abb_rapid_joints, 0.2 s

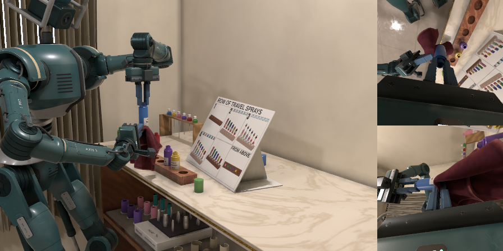R joints 52 46 -87 102 13 45 -46, 376 3 196, -4 96 26, 0 26 -97, 5. L joints 98 24 -79 109 102 -100 49, 374 40 284, 1 -2 -100, 61 79 -1, 16. Torso joints 410. Base. Camera 948 -1338 497, -28 94 -20, 96 28 0
T_ROB_R: MoveAbsJ [52.0,45.6,-87.3,102.0,12.7,45.1,-46.4], vmax, fine, tool0;
T_ROB_R: g_MoveTo 4.7;
T_ROB_L: MoveAbsJ [98.0,23.7,-78.8,108.9,101.6,-100.1,49.4], vmax, fine, tool0;
T_ROB_L: g_MoveTo 15.7;
Set_torso [410.3];
Set_base [0.0,0.0,0.0];

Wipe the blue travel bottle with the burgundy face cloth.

T_ROB_R: MoveAbsJ [53.3,46.6,-86.6,104.7,13.1,43.2,-45.1], vmax, fine, tool0;
T_ROB_R: g_MoveTo 0.0;
T_ROB_L: MoveAbsJ [95.5,24.1,-79.2,110.0,99.2,-98.9,37.1], vmax, fine, tool0;
T_ROB_L: g_MoveTo 0.0;
